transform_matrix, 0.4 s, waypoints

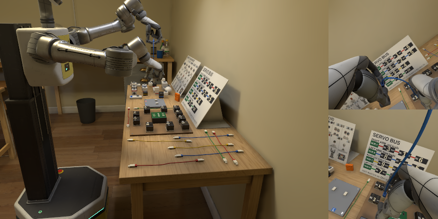R 595 -11 979, -8 32 -94, 99 -3 -10, 17, tips 16 28 122, 17 74 124, 7 47 80, -11 43 71. L 598 40 1179, 0 1 -100, -100 1 0, 0, tips 18 -40 122, 19 -63 123, 7 -49 68, -12 -46 60. Base. Camera 483 -1322 1285, 12 93 -35, 99 -13 1
right matrix: 0.062 0.995 -0.080 0.595 0.945 -0.032 0.325 -0.011 0.320 -0.096 -0.942 0.979; gripper: 0.017; thumb: 0.016 0.028 0.122; index: 0.017 0.074 0.124; middle: 0.007 0.047 0.080; ring: -0.011 0.043 0.071
left matrix: -0.007 -1.000 0.001 0.598 -1.000 0.007 0.010 0.040 -0.010 -0.001 -1.000 1.179; gripper: 0.000; thumb: 0.018 -0.040 0.122; index: 0.019 -0.063 0.123; middle: 0.007 -0.049 0.068; ring: -0.012 -0.046 0.060
base: 0.000 0.000 0.000

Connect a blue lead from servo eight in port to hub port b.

right matrix: 0.092 0.996 -0.020 0.595 0.942 -0.080 0.327 -0.014 0.324 -0.049 -0.945 0.980; thumb: 0.015 0.028 0.122
left matrix: -0.007 -1.000 0.001 0.598 -1.000 0.007 0.010 0.039 -0.010 -0.001 -1.000 1.178; thumb: 0.021 -0.067 0.109; index: 0.024 -0.038 0.108; middle: 0.007 -0.048 0.069
base: 0.000 0.001 0.000
